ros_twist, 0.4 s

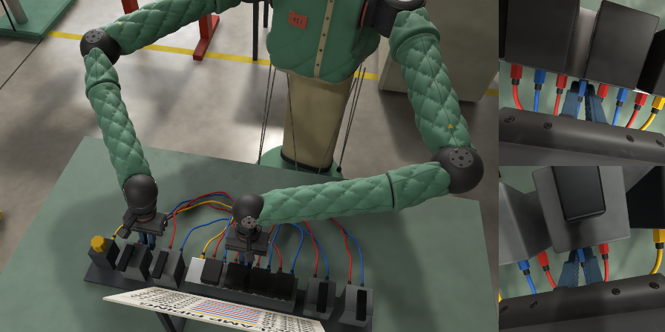R 916 -192 917, 24 6 -97, 22 -98 0, 12. L 854 89 917, 25 6 -97, 23 -97 -1, 12. Base. Camera 1284 293 1991, -55 -25 -79, -41 91 0

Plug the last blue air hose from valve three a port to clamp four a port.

right_twist: {linear: {x: 0.015, y: 0.004, z: 0.000}, angular: {x: 0.00, y: 0.00, z: 0.00}}
right_gripper: {position: 0.000}
left_twist: {linear: {x: 0.016, y: 0.003, z: 0.000}, angular: {x: 0.00, y: 0.00, z: 0.00}}
left_gripper: {position: 0.000}
cmd_vel: {linear: {x: 0.000, y: 0.000}, angular: {z: 0.000}}
